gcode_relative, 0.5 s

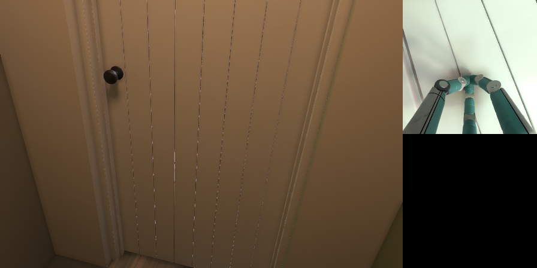R 223 -1088 387, 6 -89 -44, 64 -31 71, 0, tips 0 -6 146, 5 2 147, -5 2 146. Camera 749 -2189 1435, -19 84 -50, 97 25 5

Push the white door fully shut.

G91 G1 X-3.0 Y61.2 Z-0.4 A-0.2 B1.1 C0.4 S127.6
M100 (thumb) 0.0 -99.5 24.0
M100 (index) 98.4 56.5 39.5
M100 (middle) -93.9 55.2 39.2
